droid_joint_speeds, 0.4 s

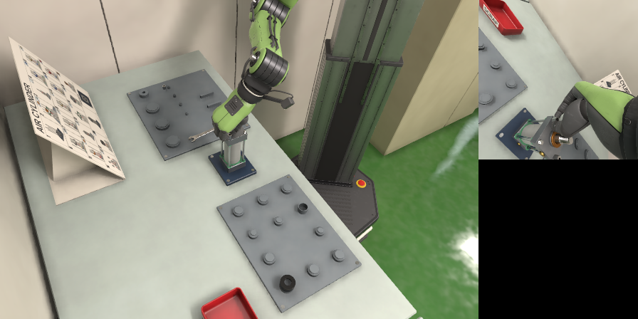R joints 1 31 101 -93 43, 408 -411 160, -31 -8 -95, 67 -73 -15, 0, tips 15 37 124, 16 58 125, 6 44 72, -10 40 64. Torso joints 945. Base. Camera 1085 -334 881, -64 -5 -77, -11 99 3

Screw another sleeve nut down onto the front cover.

[0.06, -0.02, -0.06, -0.12, 0.26, 1.00, 0.000, 0.000, 0.000, 0.000, 0.000, 0.000, 0.001, 0.000, -0.012, 0.000, 0.000, -0.011, 0.000, 0.000, 0.000, 0.000]
